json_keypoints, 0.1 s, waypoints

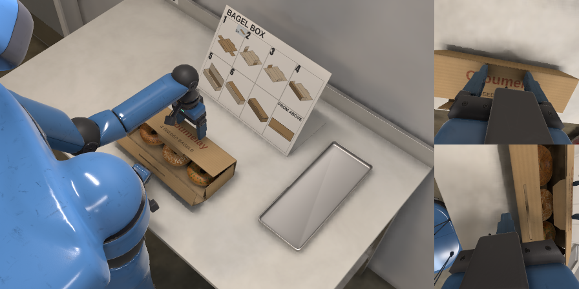R 398 132 34, 54 30 -78, 82 -2 57, 0. L 601 133 89, 5 0 -100, -2 -100 0, 80. Base. Camera -82 -586 1356, 44 39 -81, 67 -74 0
{"right": {"points": [332.8, 95.4, 127.8, 389.8, 132.1, 28.4, 406.3, 131.7, 39.7]}, "left": {"points": [594.9, 133.0, 209.1, 600.4, 83.1, 89.1, 602.4, 183.2, 89.4]}, "base": [0.0, 0.0, 0.000]}

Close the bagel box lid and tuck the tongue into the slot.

{"right": {"points": [331.7, 95.8, 127.8, 389.9, 131.9, 28.8, 406.3, 131.6, 40.3]}, "left": {"points": [594.8, 132.8, 208.3, 601.6, 83.1, 88.4, 601.0, 183.2, 88.7]}, "base": [-0.1, 0.0, 0.000]}
